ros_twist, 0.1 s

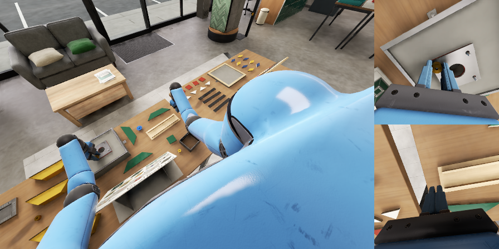R 608 -408 87, 0 -1 -100, 0 100 -1, 5. L 654 214 84, 0 0 -100, 81 -58 0, 24. Base. Camera 84 -47 854, 41 -36 -84, -66 -75 0

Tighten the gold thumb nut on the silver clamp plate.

right_twist: {linear: {x: 0.000, y: 0.000, z: 0.000}, angular: {x: 0.00, y: 0.00, z: 0.00}}
right_gripper: {position: 0.007}
left_twist: {linear: {x: -0.004, y: 0.000, z: -0.001}, angular: {x: 0.05, y: -0.06, z: -2.05}}
left_gripper: {position: 0.000}
cmd_vel: {linear: {x: 0.000, y: 0.000}, angular: {z: 0.00}}
